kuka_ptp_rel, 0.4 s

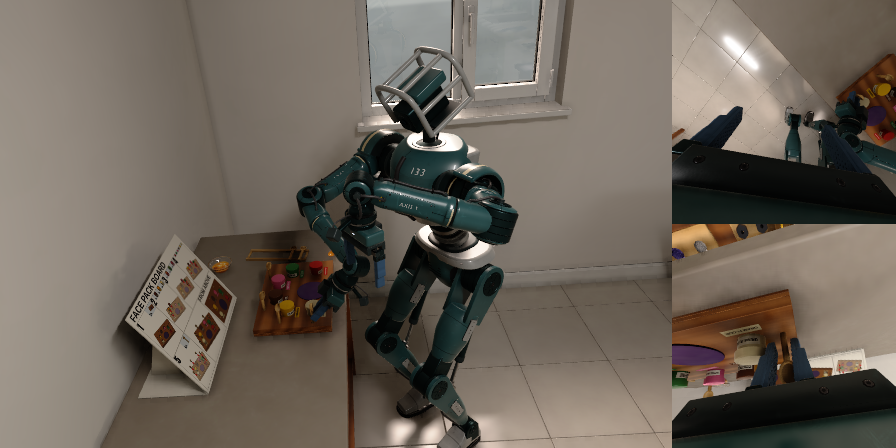R joints 78 -3 -106 83 -134 96 -56, 486 25 57, 54 -34 -77, 52 85 0, 20. L joints 116 52 -93 89 106 -108 39, 470 299 351, 0 0 -100, 0 -100 0, 110. Torso joints 376. Base. Camera 990 1153 1017, -42 -78 -47, -85 51 -9

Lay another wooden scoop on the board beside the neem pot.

R: PTP_REL {A1 8.18, A2 2.91, A3 1.50, A4 12.39, A5 5.79, A6 3.78, A7 12.25}
L: PTP_REL {A1 0.14, A2 -0.24, A3 0.05, A4 -0.26, A5 0.08, A6 -0.20, A7 0.01}
SET_torso({t1 -1.6})
